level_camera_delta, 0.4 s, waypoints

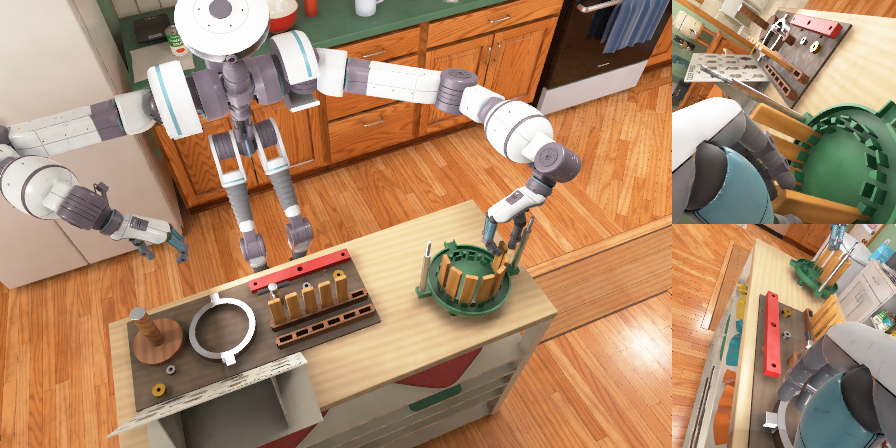R -519 1048 763, 0 100 0, 100 0 0, 60, tips 21 18 153, 30 98 155, 6 98 154. L 385 1076 775, 6 93 -36, 97 3 24, 26, tips 21 -35 153, 30 -81 155, 6 -81 154. Base. Camera 1252, -4 78 63, 100 6 0

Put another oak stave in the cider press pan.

R499500500500500500500t500500500i500500500m500500500 L480400500504473506501t500500500i500500500m500500500 B500500500
